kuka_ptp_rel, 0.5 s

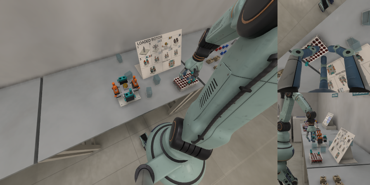R joints 46 7 121 7 48 -73, 266 -270 178, 0 1 -100, 92 39 1, 27, tips 0 -22 146, 19 11 146, -19 11 146. Torso joints 291. Base. Camera 32 182 665, 45 -21 -87, -42 -91 0

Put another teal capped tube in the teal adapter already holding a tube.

PTP_REL {A1 6.45, A2 9.94, A3 -5.05, A4 1.14, A5 -4.34, A6 -1.61}
GRIP(28.0)
